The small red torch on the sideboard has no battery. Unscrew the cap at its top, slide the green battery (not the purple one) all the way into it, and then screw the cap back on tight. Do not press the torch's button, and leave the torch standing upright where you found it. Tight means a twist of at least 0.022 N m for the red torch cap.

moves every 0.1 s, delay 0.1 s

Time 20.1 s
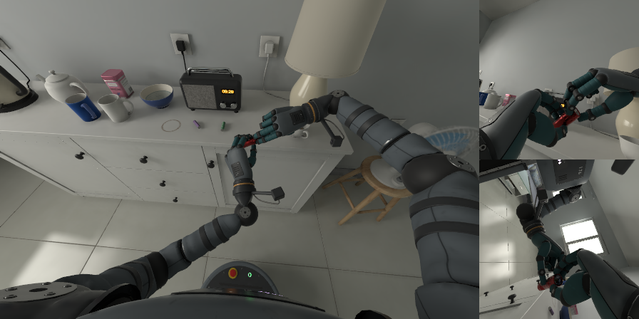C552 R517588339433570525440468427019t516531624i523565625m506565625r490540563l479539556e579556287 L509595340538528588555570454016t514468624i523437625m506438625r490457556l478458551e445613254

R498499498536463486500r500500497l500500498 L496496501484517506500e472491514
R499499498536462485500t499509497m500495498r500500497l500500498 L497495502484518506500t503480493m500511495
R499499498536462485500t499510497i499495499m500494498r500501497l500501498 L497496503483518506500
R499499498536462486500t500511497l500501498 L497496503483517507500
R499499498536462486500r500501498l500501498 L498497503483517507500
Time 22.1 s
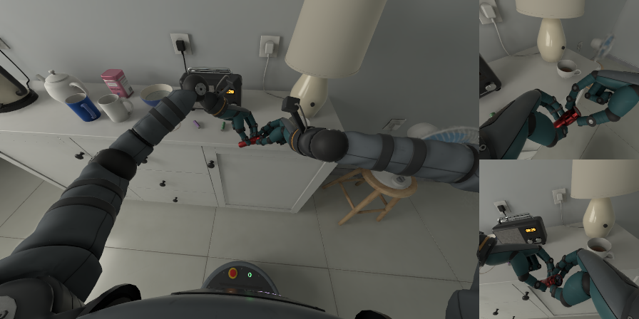C552 R517588338433570525537502593020t516530624i524565625m506565625r490543556l478542551e598545272 L509594343539580454447479418016t515469624i523438625m506439624r490457556l478458551e433569297

R500499499488512504500t500498500i500502500m500502500 L499499497506494498500
R499499498479522508500t500494500i499506500m500506500r500499501l500499501 L498498496509489496500
R497499498472530511500t500494500i500505500r500499502e479486520 L497498495513486495500
R498499499466536512500r500498506l501498505 L497499494516484494500
R499498500464538513500t499497500r500499504l501499504 L498500493516483493500
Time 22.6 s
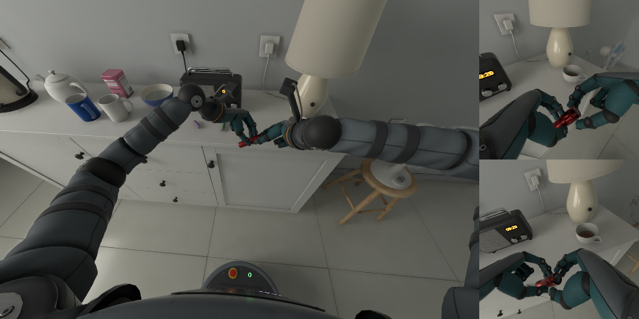C552 R516588338433570525564538566033t516524624i524571625m506571625r490542557l478541552e590539280 L508593343550583476461496408016t515469624i523438625m506438624r490457556l478458551e423574290

R499499500463538514500r500499506l501498504 L498500493516483493500
R500499500463538514500r500499505l500499504 L499499494516483494500
R500500499464537514500l500500504 L499500495517483494500
R500500499464537514500r500500502l501500502 L500501495517483493500
R501500500464537513500r500500501l501500501 L500502494517483493500
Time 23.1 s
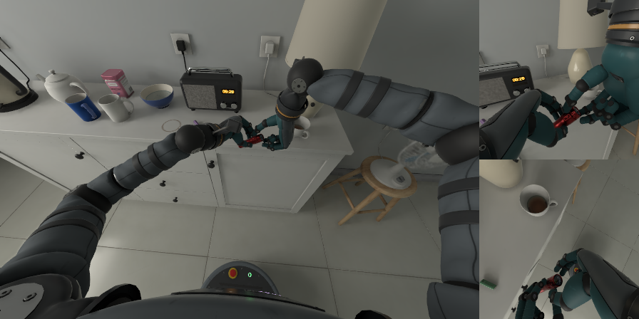C552 R517587339433570525564572472035t515522624i524572625m506572625r490540565l478539559e578539288 L508593341560577520494529405016t515469624i523438625m506438624r490457556l478458551e420587279

R501500500464537513500 L500502494517482494500t503478493m499509496
R501501499464538514500 L501502495517482494500e522534475
R501501499464538514500 L502503495517482494500e526531474
R501500499464538514500 L502503495517482494500e529529473
R501500499464538514500 L502503495517482494500e531525474
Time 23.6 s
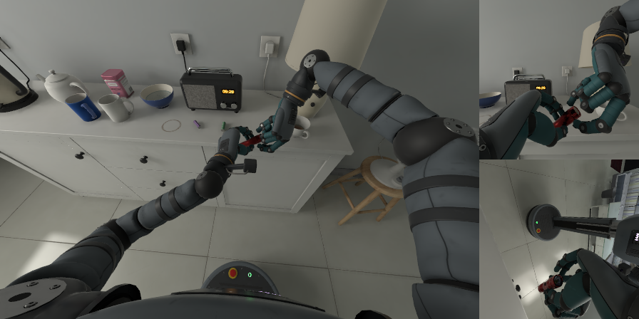C552 R517588339433570525501534406035t515522624i524572625m506572625r490540566l479539559e572548291 L508594340555557561529555422016t515469624i523438625m506438624r490457556l478458551e432605265

R501500499464538514500 L503502496518482494500e532520478
R501500498464538513500 L503502496518482494500
R501500498465537513500t500502500i500498500m500498500 L502503497517483494500
R500500498470532511500t500503500i500499500m500498499 L502502498515486495500
R499500498477524509500t500501500i500499500m500498500e520510485 L501501499511489496500
